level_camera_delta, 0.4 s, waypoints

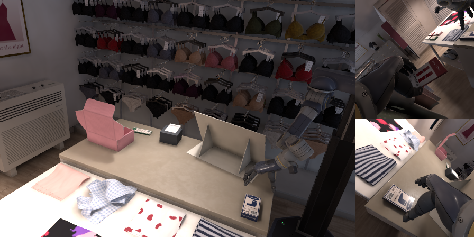R 402 687 861, -1 100 0, -95 -1 32, 96, tips 15 -12 123, 21 105 124, 4 106 125, -12 106 121, -27 99 105. L 868 584 806, -24 94 -25, 65 34 68, 50, tips 15 -13 124, 20 -78 125, 4 -78 125, -13 -76 121, -28 -90 109. Base. Camera 820, 3 41 91, 100 -7 0

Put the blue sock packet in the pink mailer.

R486507496501510498500t500500500i500501499m500500500r500501500l499504498 L500500500500500500485t501486499i501508499m500504499r501501500l500500500 B500500500
